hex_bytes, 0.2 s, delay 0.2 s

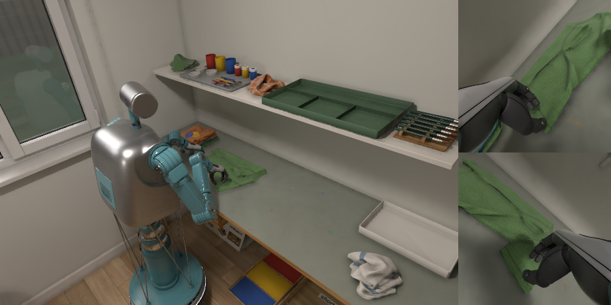R -150 1033 1379, 0 100 0, 86 0 51, 28, tips 15 27 124, 21 68 125, 4 70 125. L -286 1032 1618, 3 100 2, -84 3 -54, 29, tips 15 -26 124, 21 -69 125, 4 -70 125. Base. Camera 1875, -5 52 85, 100 9 0

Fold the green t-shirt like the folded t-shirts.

80A80584D800800800BAA8008148018007EC80080080080080A809864800800800B707F98288048047EC8098008107F8800800800
